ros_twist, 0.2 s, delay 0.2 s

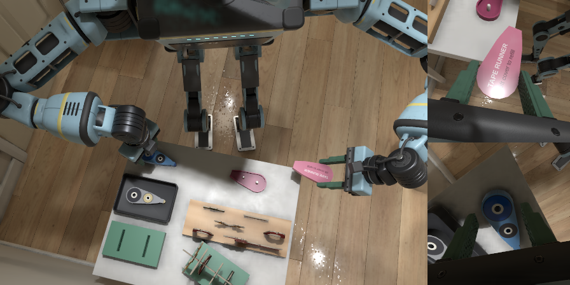R 342 -225 818, 0 0 -100, -82 58 0, 57. L 448 246 861, -17 -68 -71, -97 25 0, 52. Base. Camera 681 -19 1819, -33 -2 -94, 6 100 -4

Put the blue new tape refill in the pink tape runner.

right_twist: {linear: {x: -0.001, y: 0.001, z: -0.025}, angular: {x: 0.00, y: 0.00, z: 0.00}}
right_gripper: {position: 0.057}
left_twist: {linear: {x: 0.000, y: 0.000, z: 0.000}, angular: {x: 0.00, y: 0.00, z: 0.00}}
left_gripper: {position: 0.042}
cmd_vel: {linear: {x: 0.000, y: 0.000}, angular: {z: 0.00}}
